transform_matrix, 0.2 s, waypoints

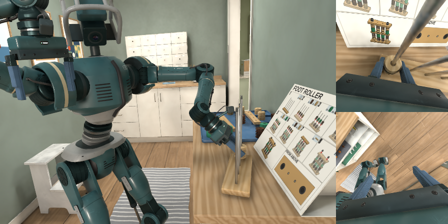R 259 -326 345, 0 0 -100, 0 -100 0, 110. L 564 173 50, 71 18 -68, 25 -97 0, 40. Base. Camera 807 -593 408, -57 78 -25, 81 58 -7
right matrix: 1.000 0.000 0.000 0.259 0.000 -1.000 0.000 -0.326 0.000 0.000 -1.000 0.345; gripper: 0.110
left matrix: 0.659 0.246 0.710 0.564 0.168 -0.969 0.180 0.173 0.733 0.001 -0.680 0.050; gripper: 0.040
base: 0.000 0.000 0.000

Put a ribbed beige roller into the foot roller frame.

right matrix: 1.000 0.000 0.001 0.259 0.000 -1.000 0.000 -0.326 0.001 0.000 -1.000 0.345
left matrix: 0.664 0.231 0.711 0.564 0.156 -0.973 0.171 0.173 0.731 -0.002 -0.682 0.046; gripper: 0.031
